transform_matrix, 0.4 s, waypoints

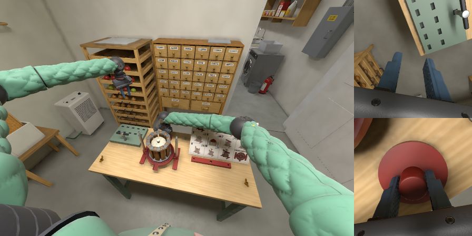R 756 218 27, 0 0 -100, 49 87 0, 36. L 819 505 352, 0 0 -100, -81 58 0, 32. Camera 149 22 802, 73 12 -67, 17 -99 0
right matrix: -0.870 0.492 0.003 0.756 0.492 0.870 -0.003 0.218 -0.004 -0.001 -1.000 0.027; gripper: 0.036
left matrix: -0.584 -0.812 0.000 0.819 -0.812 0.584 -0.002 0.505 0.001 -0.001 -1.000 0.352; gripper: 0.032

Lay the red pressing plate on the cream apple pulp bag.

right matrix: -0.871 0.492 0.003 0.757 0.492 0.871 -0.003 0.218 -0.004 -0.001 -1.000 0.049; gripper: 0.000
left matrix: -0.584 -0.812 -0.001 0.819 -0.812 0.584 -0.002 0.506 0.002 -0.001 -1.000 0.352
